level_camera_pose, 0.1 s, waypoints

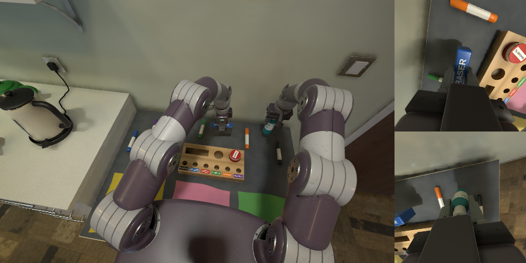R 358 682 535, 3 98 18, 99 0 -16, 39. L 120 711 535, 11 99 1, -3 1 -100, 29. Base. Head 10 55. Camera 1610, 0 82 58, 100 0 0
R590670384503598518599500484039 L530678384511599501497501400029 B500500500 E500500

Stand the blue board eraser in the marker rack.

R580663374503598517599500484000 L514675368510599499490500400000
